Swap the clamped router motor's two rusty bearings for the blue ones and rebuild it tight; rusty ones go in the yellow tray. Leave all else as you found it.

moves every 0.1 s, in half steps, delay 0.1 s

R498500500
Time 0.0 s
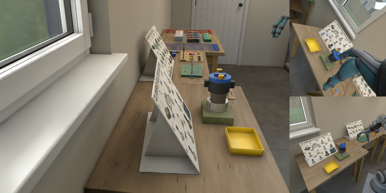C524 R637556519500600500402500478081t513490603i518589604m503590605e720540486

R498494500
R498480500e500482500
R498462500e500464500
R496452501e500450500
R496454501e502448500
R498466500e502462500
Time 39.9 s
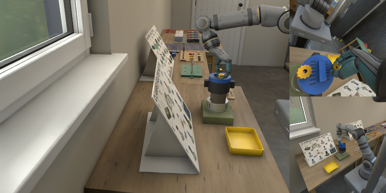C524 R574595509500600500563500422017t513524604i518553605m503554606e630541507

hold
hold
R500498503500504500500t500510497i500492498m500495498
R500498503500514500500t500501500i500499500m500499500
R501498502500554500500t500499500i500501500m500501500
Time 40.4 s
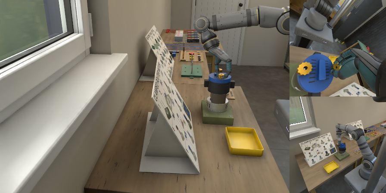C524 R574595509500600500565500424018t513524604i518554606m503554606e629541507

R501500502500596500500t500499500i499501500m500502500
R500500500500628500500t500498500i500502500m500502500e579450492
R500498500500638500500t500498500i500502500m500502500
R499498498500642500500t500496500i500505499m500505499
R500498500500642500500m500504499
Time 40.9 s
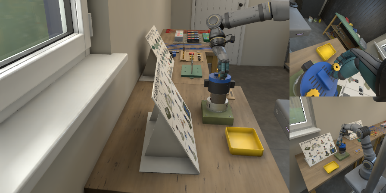C524 R574595509500600501493501400024t512521604i518557606m503557606e640534506

R500498500498642501500i500503500
R500498500498640501500
R498498501498632501500
R497498500498622501500i500499500
R496498501501614502500
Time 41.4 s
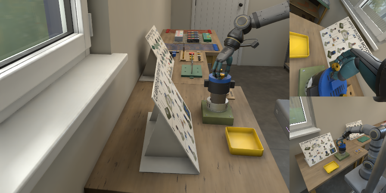C524 R574595509501600500411501455030t512518604i518561606m503561605e667527505

R496498501501610502500
R494498499500606503500
R496498501500608503500
R494498502501610502500
R495498504501618502500
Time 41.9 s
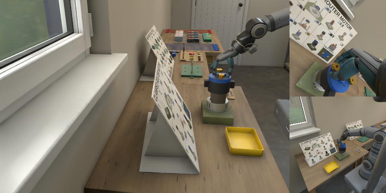C524 R574595509501600500406501534030t512518604i518560606m503561605e675527501

R495498504501628502500
R495498504501636502500
R496498505501640502500
R496498505501642502500
R498500504501642502500
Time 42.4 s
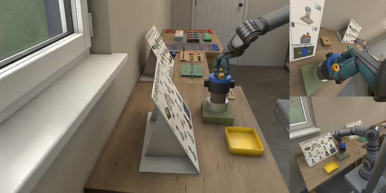C524 R573594509500600499475501597030t512518604i518560606m503561605e659527501

R501502504502642499500
R502502503500642497500
R502500503500624497500
R501500502502580499500
R501500502502538499500
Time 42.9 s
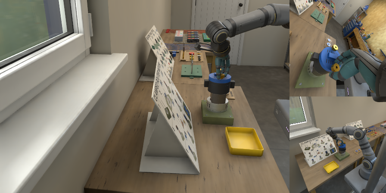C524 R573595510500600499569501573030t512518604i518560606m503561605e634537505

hold
hold
hold
R501498502500498500500t500504500i500495500m500496500
R501498502500496500500t500505500i500494500m500495500
Rt500505500i500494500m500495500
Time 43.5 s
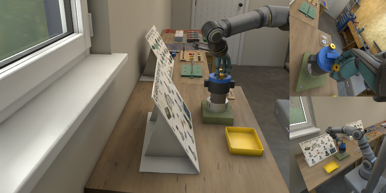C524 R573595510500600500575500566026t512520604i518558606m503559605e631539505

R500500503500494500500t500504500i500494500m500495500
R500500503500492500500t500499500i500498500m500495500
R500500503500482500500m500495500
R498500501498444501500t501508498i499494498m501499499
R497500500498404501500t501516496i499490497m501498498
